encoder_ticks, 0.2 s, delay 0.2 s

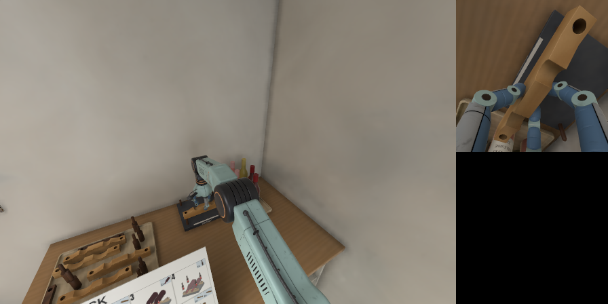R joints 1 61 42 0 72 -1, 690 -16 108, 0 0 -100, 100 0 0, 30, tips 0 -18 148, 20 16 149, -20 16 148. Torso joints 321. Base. Camera 50 168 743, 80 -41 -44, -45 -89 0
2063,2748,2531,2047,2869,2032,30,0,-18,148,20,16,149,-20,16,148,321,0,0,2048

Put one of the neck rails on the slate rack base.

2063,2723,2585,2050,2818,2030,15,0,10,133,10,-5,141,-9,-6,140,321,0,0,2048
